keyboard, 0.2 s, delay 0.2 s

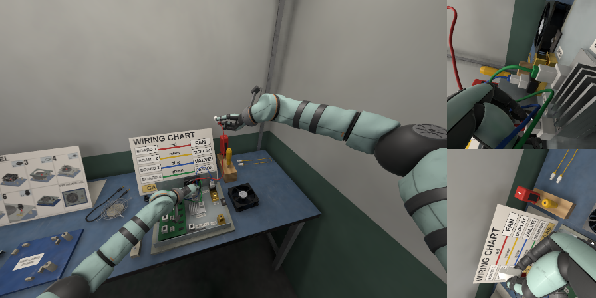R -18 233 521, -97 0 22, 10 90 42, 1, tips 12 28 104, 14 46 106, 6 38 53. L -151 585 483, -4 80 60, -78 35 -52, 22, tips 14 -15 104, 13 -62 105, 5 -37 64. Base. Camera 642, 0 57 82, 100 0 0

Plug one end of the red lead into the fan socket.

R> x1 L> d1 r20 s5 x12 thumb 1 -7 -1 index 1 7 -1 middle 0 0 -3
